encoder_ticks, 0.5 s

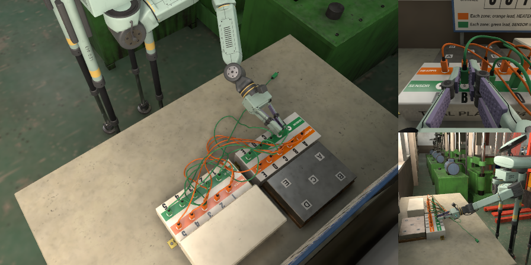R joints -86 108 112 119 20 -31 55, 823 225 99, 98 0 -20, 0 -100 0, 13. Torso joints 618. Base. Camera 1114 -344 1009, -41 32 -86, 60 80 1
1071,3274,3328,3401,2274,1697,2669,13,618,0,0,2048

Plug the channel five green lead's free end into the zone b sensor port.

1073,3267,3332,3398,2279,1698,2670,0,618,0,0,2048
